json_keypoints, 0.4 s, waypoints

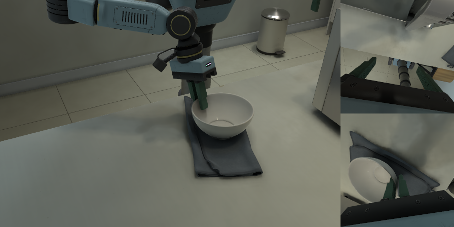R 471 -252 1076, 32 11 -94, -89 -30 -34, 10. L 409 188 1251, 0 0 -100, 0 -100 0, 110. Camera 1168 -666 1621, -74 35 -58, 42 91 0
{"right": {"points": [432.7, -265.4, 1189.0, 484.3, -247.6, 1081.1, 457.5, -256.5, 1071.0]}, "left": {"points": [409.1, 188.5, 1371.0, 409.1, 123.5, 1251.0, 409.0, 253.5, 1251.0]}}

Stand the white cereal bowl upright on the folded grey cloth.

{"right": {"points": [431.6, -265.7, 1185.8, 479.7, -249.2, 1076.6, 461.6, -255.2, 1069.6]}, "left": {"points": [408.9, 188.7, 1371.1, 408.9, 123.6, 1251.1, 408.8, 253.6, 1251.0]}}
